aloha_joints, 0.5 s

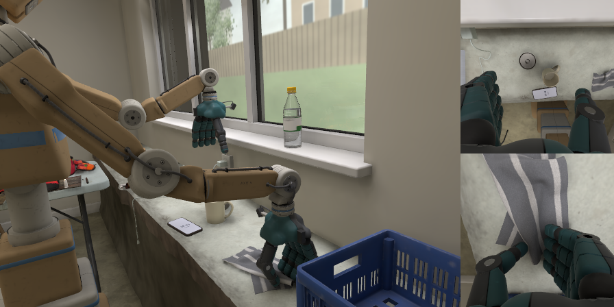R joints 36 21 47 21 -83 -5, 586 -384 27, -1 0 -100, 100 1 -1, 33, tips 0 -34 180, 43 25 183, 14 25 183, -14 25 183, -43 25 183. L joints 59 7 61 13 -116 105, 659 156 304, 0 0 -100, 0 -100 0, 156, tips 0 97 180, 43 -93 183, 14 -93 183, -14 -93 183, -43 -93 183. Torso joints 522. Camera 101 -1009 547, 47 86 -22, 87 -49 -6
[1.030, 0.129, 1.067, 0.229, -2.031, 1.828, 1.00, 0.000, 0.097, 0.180, 0.043, -0.093, 0.183, 0.014, -0.093, 0.183, -0.014, -0.093, 0.183, -0.043, -0.093, 0.183, 0.622, 0.372, 0.821, 0.359, -1.450, -0.091, 0.21, 0.000, -0.034, 0.180, 0.043, 0.025, 0.183, 0.014, 0.025, 0.183, -0.014, 0.025, 0.183, -0.043, 0.025, 0.183, 0.522]

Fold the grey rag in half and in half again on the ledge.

[1.031, 0.130, 1.066, 0.229, -2.031, 1.828, 1.00, 0.000, 0.097, 0.180, 0.043, -0.093, 0.183, 0.014, -0.093, 0.183, -0.014, -0.093, 0.183, -0.043, -0.093, 0.183, 0.650, 0.368, 0.760, 0.358, -1.411, -0.102, 0.11, 0.000, -0.026, 0.180, 0.043, 0.016, 0.183, 0.014, 0.016, 0.183, -0.014, 0.016, 0.183, -0.043, 0.016, 0.183, 0.522]
